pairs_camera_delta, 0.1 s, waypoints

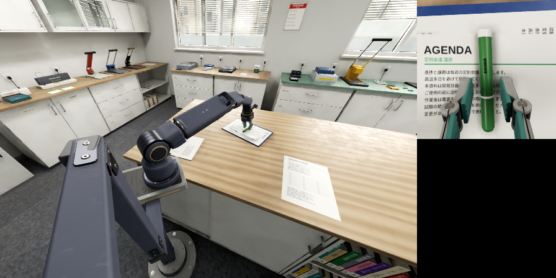R 279 -88 990, 24 59 77, 72 42 -55, 32. Camera 570, 0 -79 -61

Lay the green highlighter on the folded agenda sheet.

position x=-3 y=-7 z=-10
